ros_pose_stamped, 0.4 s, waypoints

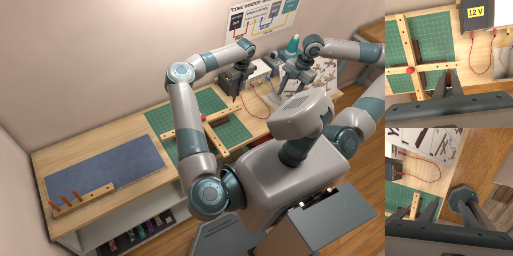R 407 -352 249, -3 14 -99, -97 -25 0, 60. L 565 -186 187, -1 1 -100, 9 -100 -1, 13. Base. Camera -155 410 1101, 54 -27 -80, -42 -90 3
right_pose: {position: {x: 0.4069, y: -0.3515, z: 0.2488}, orientation: {x: -0.790, y: 0.609, z: 0.055, w: 0.045}}
right_gripper: {position: 0.0605}
left_pose: {position: {x: 0.5649, y: -0.1859, z: 0.1872}, orientation: {x: -0.999, y: -0.044, z: 0.006, w: 0.004}}
left_gripper: {position: 0.0127}
base: {forward: 0.0000, left: 0.0000, turn_left: 0.000}

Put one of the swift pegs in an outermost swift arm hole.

right_pose: {position: {x: 0.4070, y: -0.3516, z: 0.2489}, orientation: {x: -0.788, y: 0.611, z: 0.062, w: 0.049}}
left_pose: {position: {x: 0.5711, y: -0.2216, z: 0.1505}, orientation: {x: -0.999, y: -0.039, z: -0.001, w: 0.000}}
left_gripper: {position: 0.0003}
base: {forward: 0.0000, left: 0.0002, turn_left: 0.000}
